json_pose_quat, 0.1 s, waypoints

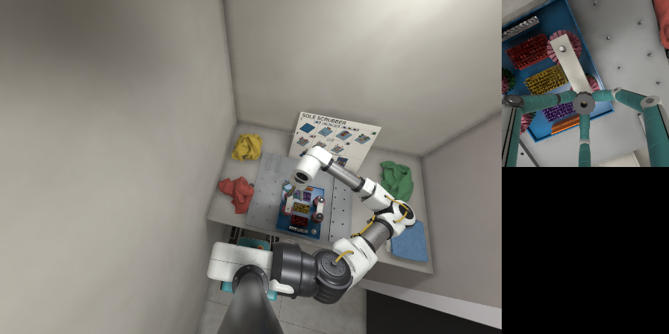R 368 -152 933, 0 0 -100, 86 52 0, 24, tips 0 -20 199, 16 8 198, -16 8 198. Base. Camera 45 1 1910, 40 7 -92, 16 -99 0
{"arm": {"position": [0.368, -0.152, 0.933], "rotation": [0.001, 0.491, 0.871, 0.001], "gripper": 0.024, "thumb": [0.000, -0.020, 0.199], "index": [0.016, 0.008, 0.198], "middle": [-0.016, 0.008, 0.198]}, "base": [0.000, 0.000, 0.000]}

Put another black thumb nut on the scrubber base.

{"arm": {"position": [0.368, -0.152, 0.925], "rotation": [0.000, 0.468, 0.884, 0.001], "gripper": 0.009, "thumb": [0.000, -0.001, 0.192], "index": [-0.004, -0.008, 0.189], "middle": [0.005, -0.008, 0.188]}}
